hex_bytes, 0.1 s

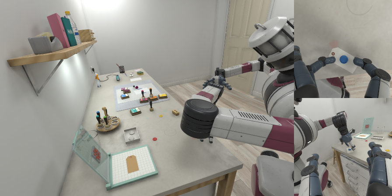R 411 380 839, -49 7 -87, -87 7 50, 126, tips 0 -75 145, 23 74 147, 0 74 147, -23 74 147. L 226 519 610, -31 95 -8, 0 8 100, 42, tips 0 34 131, 23 -103 129, 0 -25 131, -23 -102 130. Camera 541, -5 43 90, 99 11 0

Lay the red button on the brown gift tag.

8008007FF80080080000080080080080080080080080080080080080090B7EA7E981C7FD7BBB7B8007E47EE800800800800800800800800800
